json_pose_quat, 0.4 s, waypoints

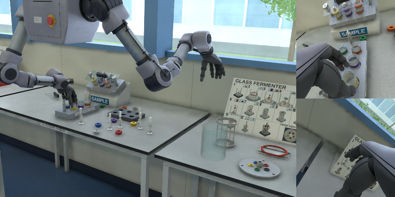R 551 -419 1104, 0 0 -100, 100 -9 0, 96, tips 15 -12 123, 26 105 124, 5 106 125, -16 106 122, -40 102 103. L 294 300 879, 17 -21 -96, -82 -58 -2, 45, tips 14 -16 124, 23 -77 126, 5 -77 125, -11 -40 66, -27 -38 59. Base. Camera -872 -1119 1425, 77 58 -27, 61 -79 3
{"right": {"position": [0.551, -0.419, 1.104], "rotation": [0.001, -0.737, -0.675, 0.000], "gripper": 0.096, "thumb": [0.015, -0.012, 0.123], "index": [0.026, 0.105, 0.124], "middle": [0.005, 0.106, 0.125], "ring": [-0.016, 0.106, 0.122], "little": [-0.040, 0.102, 0.103]}, "left": {"position": [0.294, 0.300, 0.879], "rotation": [0.054, 0.880, -0.456, 0.124], "gripper": 0.045, "thumb": [0.014, -0.016, 0.124], "index": [0.023, -0.077, 0.126], "middle": [0.005, -0.077, 0.125], "ring": [-0.011, -0.040, 0.066], "little": [-0.027, -0.038, 0.059]}, "base": [0.000, 0.000, 0.000]}

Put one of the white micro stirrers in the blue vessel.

{"right": {"rotation": [0.002, -0.736, -0.677, 0.000]}, "left": {"position": [0.321, 0.346, 0.930], "rotation": [0.043, 0.914, -0.383, 0.129], "thumb": [0.015, -0.017, 0.124], "index": [0.024, -0.077, 0.126], "ring": [-0.012, -0.041, 0.065]}}
